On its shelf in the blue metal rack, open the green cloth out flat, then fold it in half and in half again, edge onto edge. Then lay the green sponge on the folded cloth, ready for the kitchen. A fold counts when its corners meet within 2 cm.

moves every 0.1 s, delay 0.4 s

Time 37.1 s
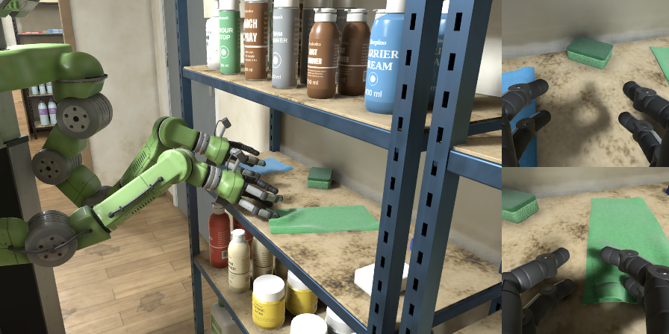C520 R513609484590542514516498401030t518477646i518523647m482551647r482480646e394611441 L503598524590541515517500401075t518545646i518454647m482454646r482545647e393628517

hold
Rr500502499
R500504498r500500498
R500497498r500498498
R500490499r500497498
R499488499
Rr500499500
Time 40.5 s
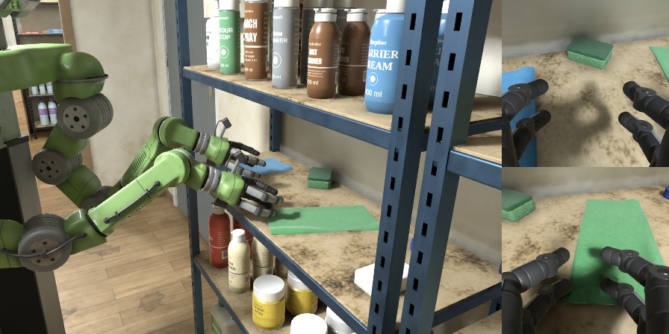C520 R513608479589542518521498402030t518477647i518523646m482523646r482477646e392611438 L503598524590541515517500401075t518545646i518454647m482454646r482545647e393628517

Rr500500501
R499505499499500501500
hold
hold
Rm500511500
Rm500512500
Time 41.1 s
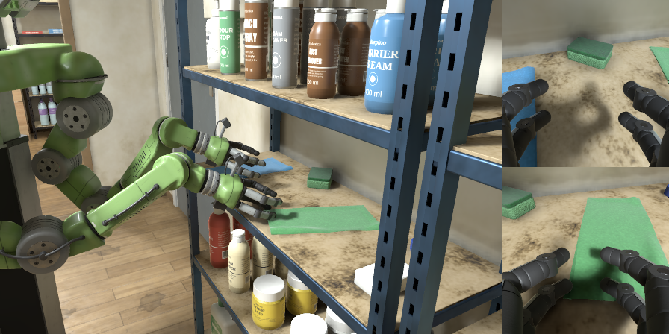C520 R512609479589541518521498402030t518477647i518523646m482523646r482477646e392612438 L503598524590541515517500401075t518545646i518454647m482454646r482545647e393628517

Rm500512500
Rm500510500
hold
hold
hold
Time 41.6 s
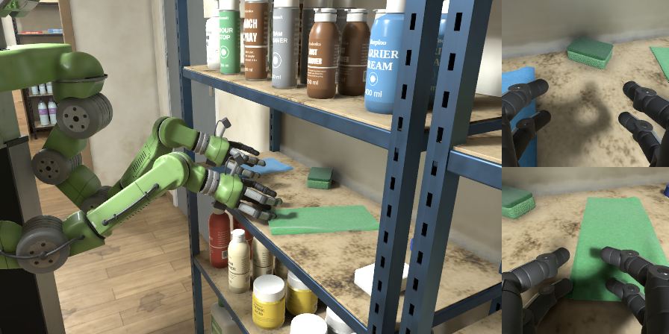C520 R512609479589542518521498402030t518477647i518523646m482533646r482478647e392612438 L503598524590541515517500401075t518545646i518454647m482454646r482545647e393628517

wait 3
R500503498506500502500
R500500497511500503500
R500500497508500502500
Rr500499500
R499502500501500501500
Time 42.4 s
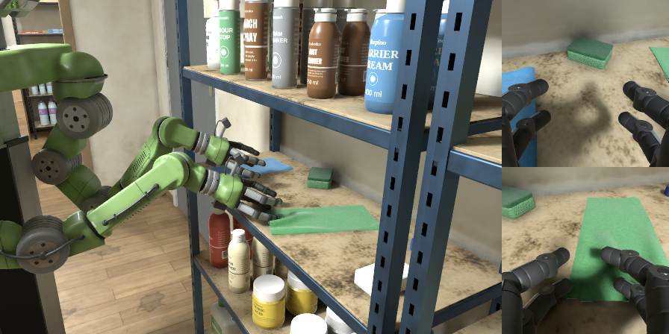C520 R512609479589542519521499402030t518477647i518523646m482538646r482478647e392612437 L503598524590541515517500401075t518545646i518454647m482454646r482545647e393628517

hold
hold
Rr500509500
hold
Rr500509499
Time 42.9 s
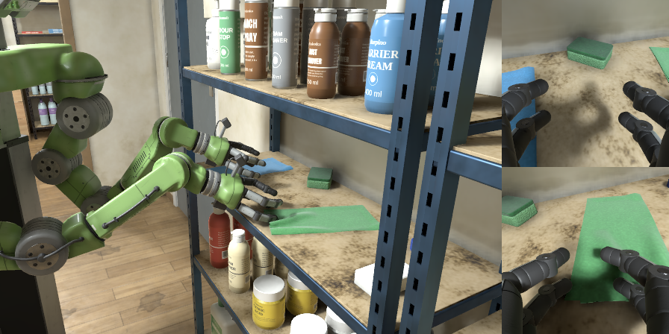C520 R513608479588542523521508403030t518477647i518523646m482538646r482477647e392612437 L503598524590541515517500401075t518545646i518454647m482454646r482545647e393628517

hold
Rr500503500
hold
hold
hold
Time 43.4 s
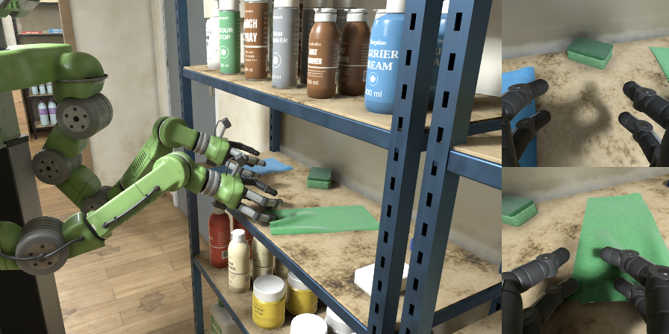C520 R513608479588542523521508403030t518477647i518523646m482539646r482486646e392612437 L503598524590541515517500401075t518545646i518454647m482454646r482545647e393628517

hold
R499504500498500500500
R499506501495500499500
R499506501493500499500
R499506501494500499500
R499506501497500500500
hold
Rr500499500
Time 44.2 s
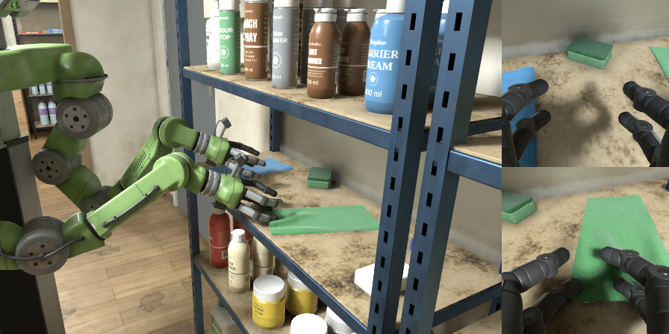C520 R512609479589542520521501402030t518477647i518523646m482538646r482487647e392612437 L503598524590541515517500401075t518545646i518454647m482454646r482545647e393628517

hold
R499505499499500501500m500510500
Rm500516500
hold
Rm500512500
Rm500509500
Rm500507500
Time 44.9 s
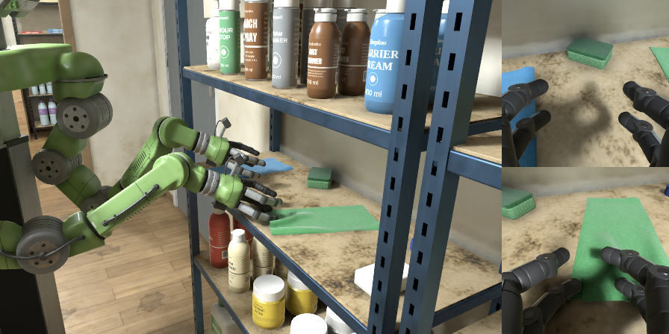C520 R512609479589541518521498402030t518477647i518523646m482545647r482488646e392612438 L503598524590541515517500401075t518545646i518454647m482454646r482545647e393628517

Rm500507500
Rm500507500
Rm500506500
hold
hold
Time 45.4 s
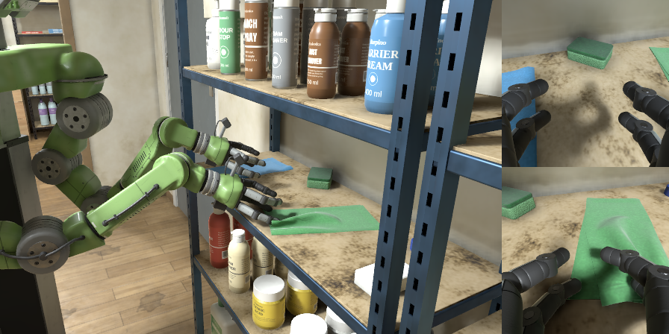C520 R512609479589541518521498402030t518477647i518523646m482559647r482488646e392612438 L503598524590541515517500401075t518545646i518454647m482454646r482545647e393628517

hold
R499505499500500501500
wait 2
Rm500506499
Rm500508498
Rm500508498
Rm500508498
hold
Rm500506499
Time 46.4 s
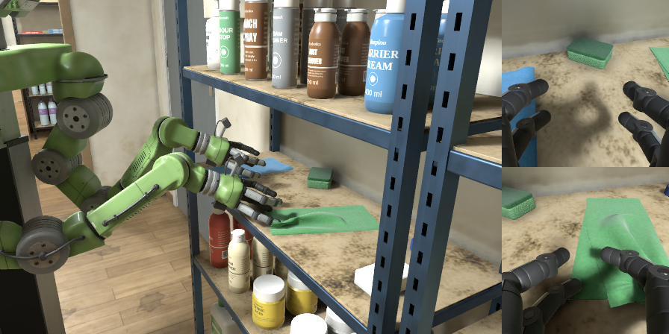C520 R512609479589541519521498402030t518477647i518523646m482568646r482488646e392612438 L503598524590541515517500401075t518545646i518454647m482454646r482545647e393628517

Rm500506498
Rm500506498
Rm500506498
Rm500505498
hold
